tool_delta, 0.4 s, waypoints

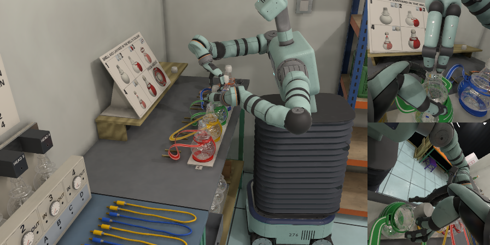R 115 616 1480, -4 100 -4, 70 0 -71, 29, tips 13 17 104, 20 58 105, 5 59 105. L 117 677 1475, 13 63 76, 97 8 -23, 70, tips 13 2 104, 20 -81 105, 5 -81 105. Base. Camera 1596, -2 47 88, 100 5 0

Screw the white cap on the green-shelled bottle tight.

R506500502501506500485t502520495i499491498m500490497 L500500504500500500501t500500501i500500500m500500500 B500500500
